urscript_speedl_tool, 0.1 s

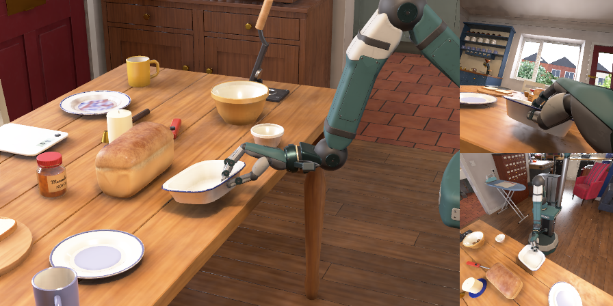R -13 737 1546, -73 61 -30, -68 -62 40, 0, tips 17 40 123, 20 54 125, 3 49 124. Camera 813, -1 40 92, 100 1 0

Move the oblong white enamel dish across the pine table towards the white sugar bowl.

speedl(in_tool([-0.185, 0.054, -0.090, -0.18, -0.21, 0.22]), a=5)
rq_move(255)
set_thumb([0.000, 0.000, 0.000])
set_index([0.000, 0.000, 0.000])
set_middle([0.000, 0.000, 0.000])
